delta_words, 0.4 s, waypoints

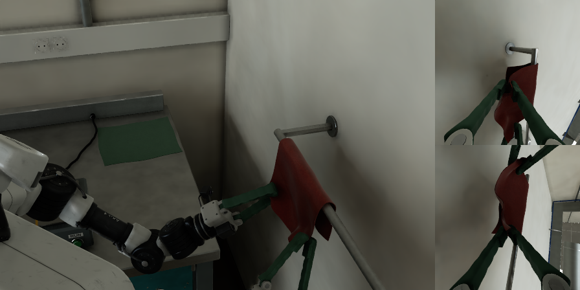R 184 722 668, 44 -66 61, -87 -48 11, 2. L 137 741 829, 86 -50 10, -44 -82 -36, 6. Camera 1878, 1 59 80, 100 -2 0

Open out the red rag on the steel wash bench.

R right 0 tipaway 0 close 1 L left 1 up 1 away 1 close 1
